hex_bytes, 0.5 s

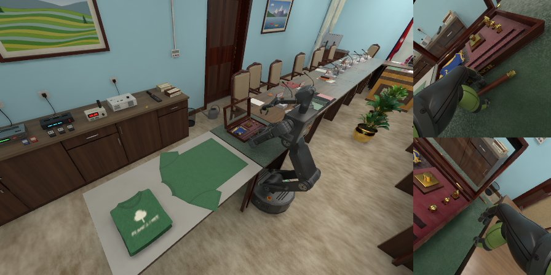R 733 1034 1818, 0 100 0, -83 0 56, 40, tips 15 20 125, 24 74 126, 7 74 125, -10 40 66, -21 39 60. L 644 1132 1489, -1 100 1, 67 1 -75, 32, tips 15 -23 124, 23 -70 125, 6 -70 126, -10 -40 66, -21 -39 59. Base. Camera 1147, 2 62 79, 100 -4 0

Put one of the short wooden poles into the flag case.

80080080080080080095C8008008008008008008008008008008008008008008007FD80D8017EF7FB7FEC378087C58028038478018008517FC800800800800800800800800800
